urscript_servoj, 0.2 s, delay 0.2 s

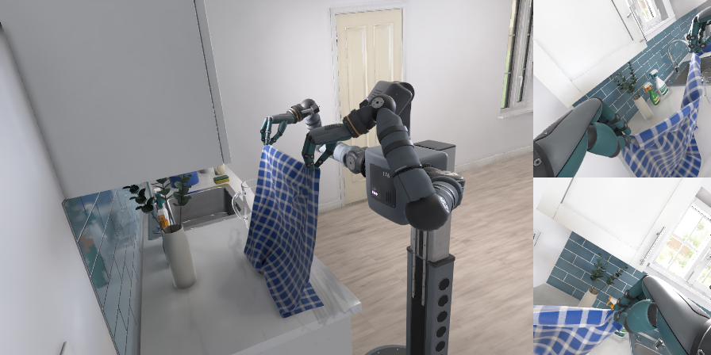R joints -1 91 60 123 -92 75 -141, 386 -294 422, 57 14 -81, 82 -3 57, 0, tips 15 38 125, 22 51 126, 1 50 126, -13 46 122, -28 49 109. L joints 100 37 -35 115 81 -98 47, 388 57 420, 28 -29 -91, -81 45 -39, 0, tips 14 -37 124, 22 -49 125, 4 -47 125, -12 -47 122, -28 -49 109. Torso joints 775. Camera 753 790 673, -29 -90 -32, -93 34 -13
servoj([-0.0134, 1.5815, 1.0450, 2.1381, -1.6143, 1.3171, -2.4617]) # right
rq_move(255) # right
set_thumb([0.015, 0.038, 0.125]) # right
set_index([0.022, 0.051, 0.126]) # right
set_middle([0.001, 0.050, 0.126]) # right
set_ring([-0.013, 0.046, 0.122]) # right
set_little([-0.028, 0.049, 0.109]) # right
servoj([1.7430, 0.6411, -0.6046, 2.0071, 1.4181, -1.7076, 0.8212]) # left
rq_move(255) # left
set_thumb([0.014, -0.037, 0.124]) # left
set_index([0.022, -0.049, 0.125]) # left
set_middle([0.004, -0.047, 0.125]) # left
set_ring([-0.012, -0.047, 0.122]) # left
set_little([-0.028, -0.049, 0.109]) # left
set_torso([0.775])

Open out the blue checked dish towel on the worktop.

servoj([0.0970, 1.6877, 1.1112, 2.0637, -1.6618, 1.2743, -2.3957]) # right
set_thumb([0.020, 0.075, 0.105]) # right
set_index([0.019, 0.030, 0.115]) # right
set_middle([0.005, 0.040, 0.119]) # right
set_ring([-0.013, 0.047, 0.122]) # right
servoj([1.9392, 0.5999, -0.5451, 1.9064, 1.3701, -1.7147, 0.8309]) # left
set_thumb([0.020, -0.072, 0.106]) # left
set_index([0.019, -0.027, 0.114]) # left
set_middle([0.005, -0.036, 0.119]) # left
set_ring([-0.012, -0.046, 0.122]) # left
